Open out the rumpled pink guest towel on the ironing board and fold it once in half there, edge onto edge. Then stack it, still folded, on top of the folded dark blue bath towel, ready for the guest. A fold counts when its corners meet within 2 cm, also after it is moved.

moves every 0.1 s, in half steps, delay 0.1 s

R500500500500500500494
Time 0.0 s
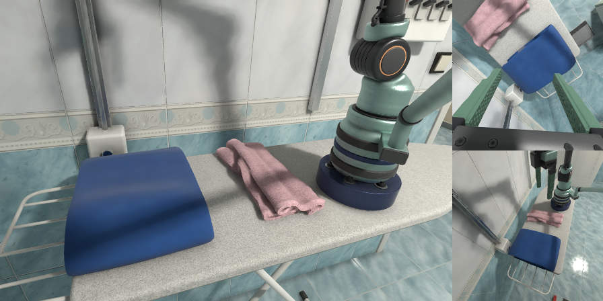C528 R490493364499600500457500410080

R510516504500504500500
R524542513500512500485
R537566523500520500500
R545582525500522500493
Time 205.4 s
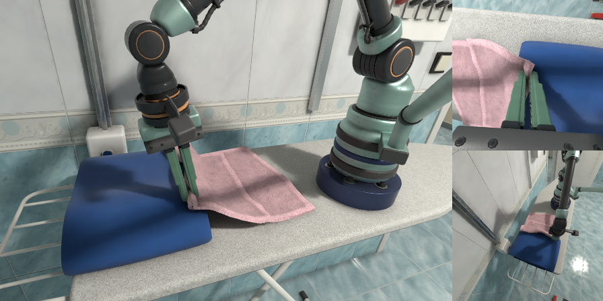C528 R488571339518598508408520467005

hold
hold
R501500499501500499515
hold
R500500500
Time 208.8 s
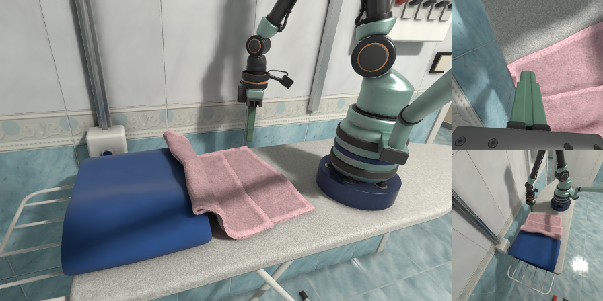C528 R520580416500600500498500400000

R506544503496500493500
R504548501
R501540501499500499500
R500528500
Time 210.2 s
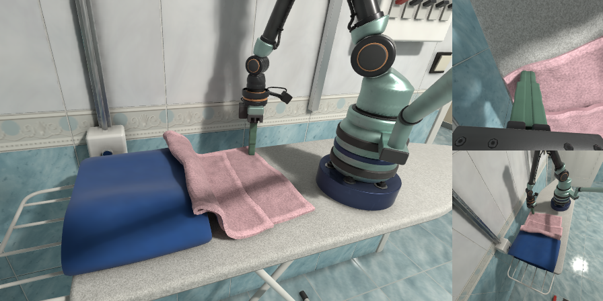C528 R524591417503600498498498400000

R537502503
R538500504500500500500
R533500504500502500500
R524502501
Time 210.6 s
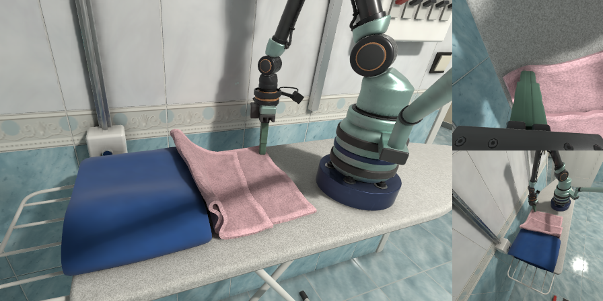C528 R532591418503600498499498400000

hold
R504500499
hold
hold
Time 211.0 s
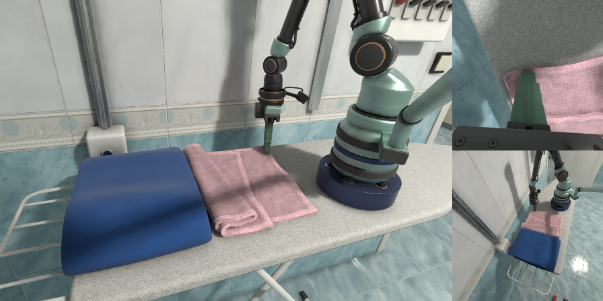C528 R533591418503600498499498400000

R500502500
hold
R500488500499500499500
R500464500
R499452499499498499500
R499462499497496497500
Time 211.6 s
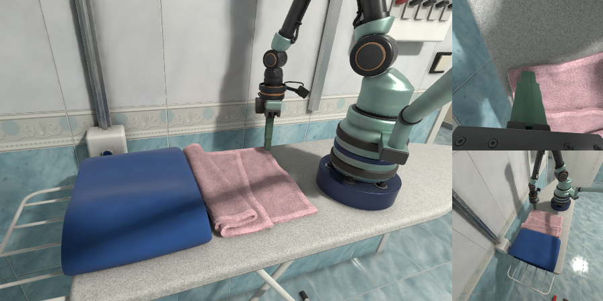C528 R534585418504600497499497400000

R496478499499490499510
R490488499500480500506
R486492497499468501508
R482494496499456501500
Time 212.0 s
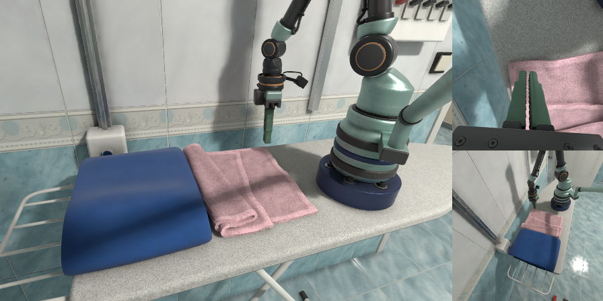C528 R532581417505600497514496401002

R477494494497444503508
R475496492497434503500
R470498490499422504505
R467498490499412504500
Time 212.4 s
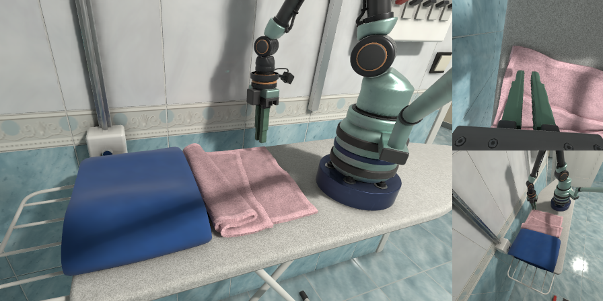C528 R526580416504600497559496419015

R462498490499402504507
R458498489500394506500
R460500489500396506505
R465500490500408506500
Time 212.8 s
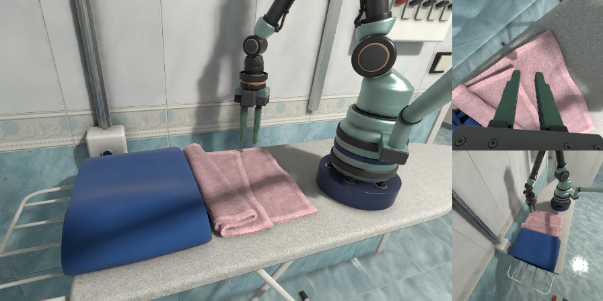C528 R518580413502600499598498482027

R473498493501432504500
R489500497500468503500
hold
R500500500500500500500
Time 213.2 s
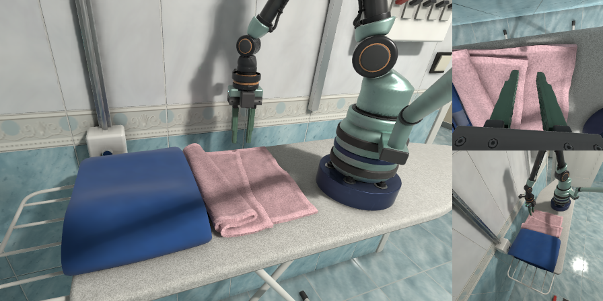C528 R514580412500600500599500512027

hold
R496508499
R490524496
R487536496
R492540497
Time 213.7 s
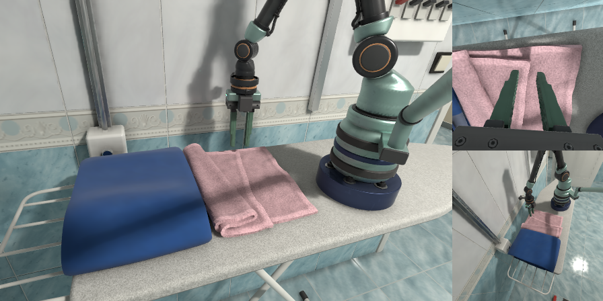C528 R512585411500600500599500512027

R497534500
R500522500
R500512500
hold
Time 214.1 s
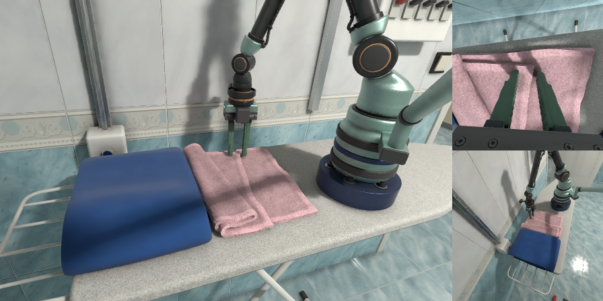C528 R512590411500600500599500512027

hold
hold
hold
R500502500
hold
hold
R500500500500500500487
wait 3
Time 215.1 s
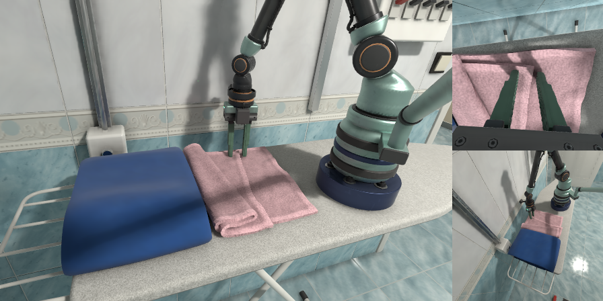C528 R512590411500600500599500512014

R500502500500500500493
R500502500500500500493
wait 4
R501502501
hold
hold
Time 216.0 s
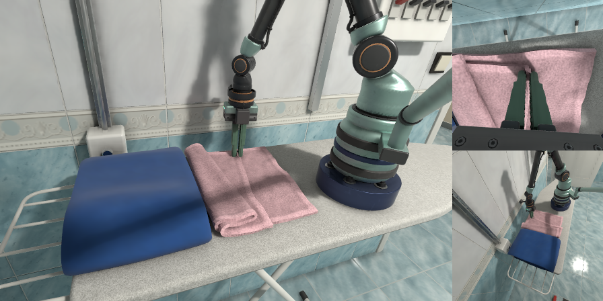C528 R512590411500600500599500512006

hold
hold
hold
R501502499
hold
hold
hold
R500502500
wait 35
R504482501
R507462504500498500500
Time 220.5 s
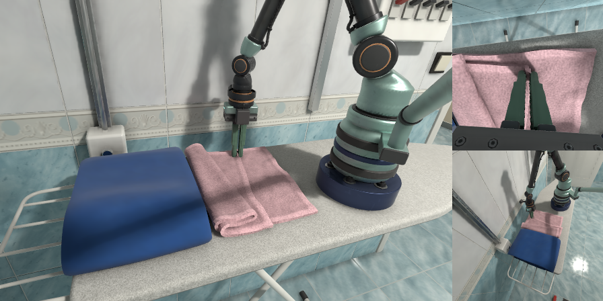C528 R512589411500600500599500512005

R511450508500496500500
R520450511500496500500
R534452520500494500500
R544460524499492499500
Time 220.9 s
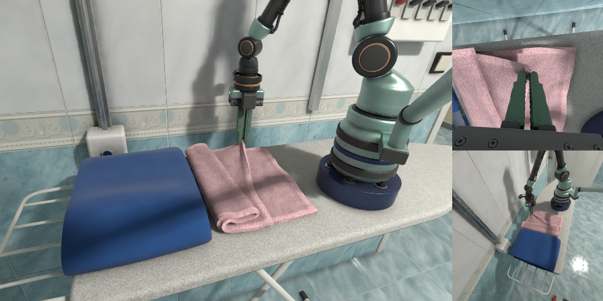C528 R517578414500600500599500516005

R544478524499492499500
R540496520500492500500
R535512518500492500500
R530524515500492500500
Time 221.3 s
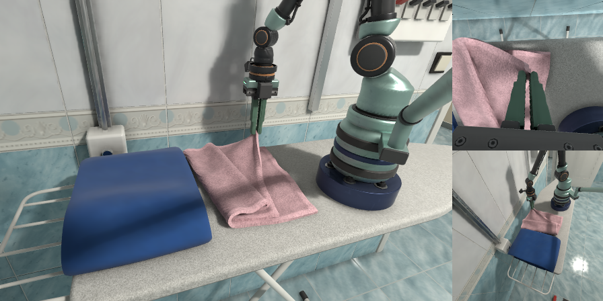C528 R526576419500600500598500522005

R523532511500492500500
R516530507500494500500
R508518503
R501506501
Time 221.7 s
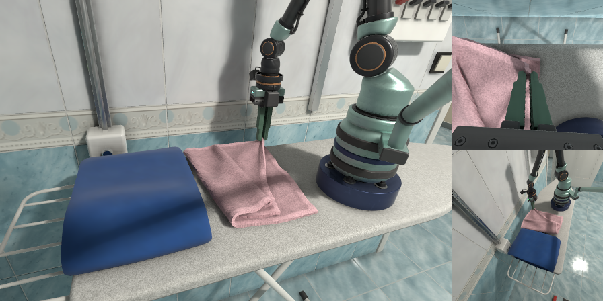C528 R530582421500600500597500526005

hold
hold
hold
R504510501500496500500
R508520503500494500500
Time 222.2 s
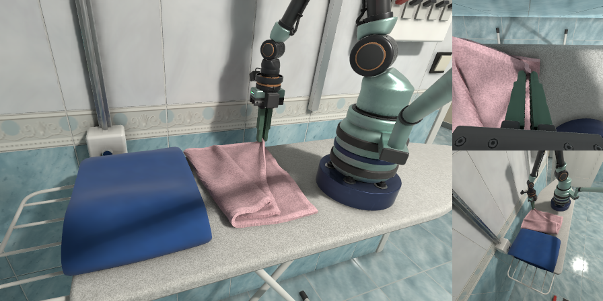C528 R530583421500600500596500527005

R510526504500496500500
R507526504500496500500
R504522501
R501516501
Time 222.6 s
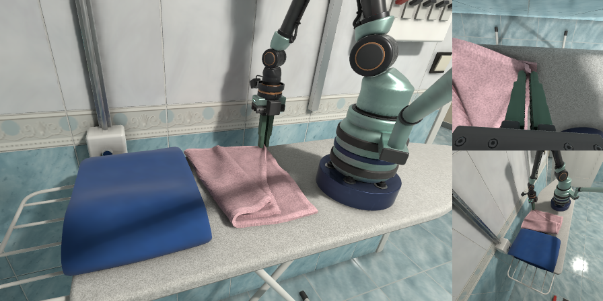C528 R531589422500600500595500530005

hold
R500502500
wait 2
R500500500500500500515
hold
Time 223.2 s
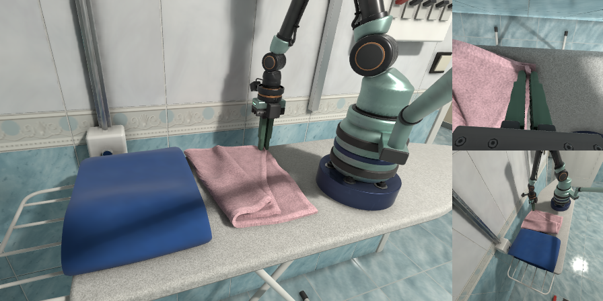C528 R531590422500600500596500530005

hold
hold
hold
hold
R500474500
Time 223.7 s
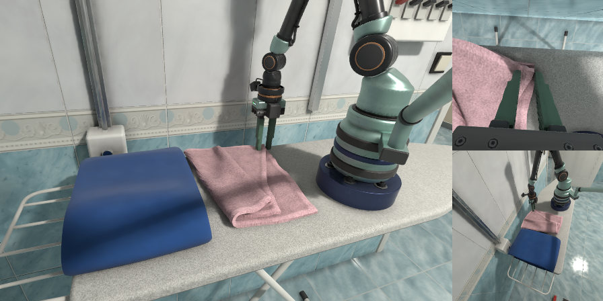C528 R531590422500600500596500530020

R500448500500502500497
R500450497500504500500
R500464492499508499496
R501474482497520494500
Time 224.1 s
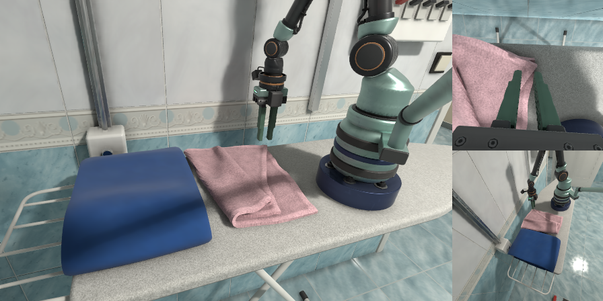C528 R531580421500600500596500526016

R500480472496534493495
R500484460496546490500
R501486450497556486497
R503488443499562484500
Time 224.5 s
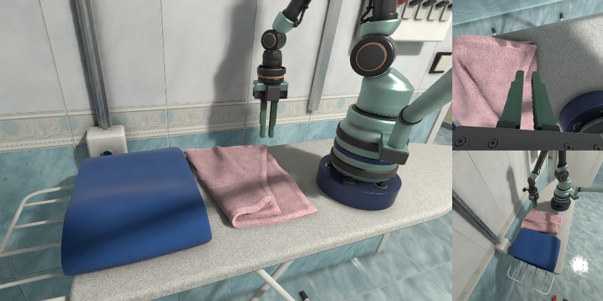C528 R531576412507600496600493494007

R504490442503566483500
R506492443506568480500
R507494445508568480493
R508496446513564482500
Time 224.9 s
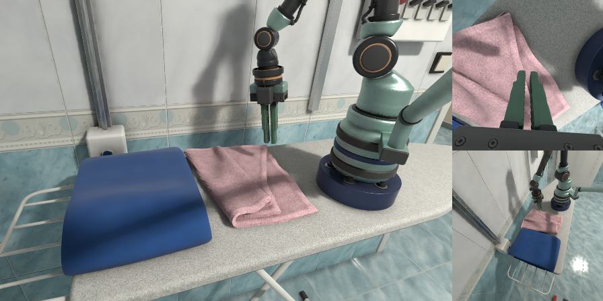C528 R532574399517598494583482447000

R510496448516560482500
R511498455516554484500
R511502460517550489500
R514504460518548490500
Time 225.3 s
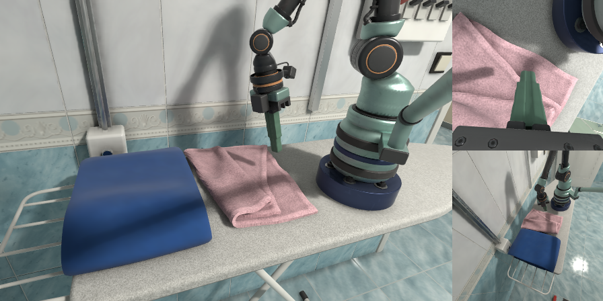C528 R534574387526596497552483416000

R514506460520544491500
R515508459521542493500
R517510460523542494500
R520512460524540496500
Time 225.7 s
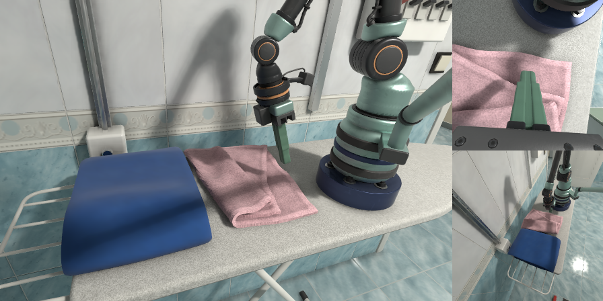C528 R537575378531595502526494404000

R520516460525538497500
R518518459525538500500
R520518460525534503500
R517516466521528504500
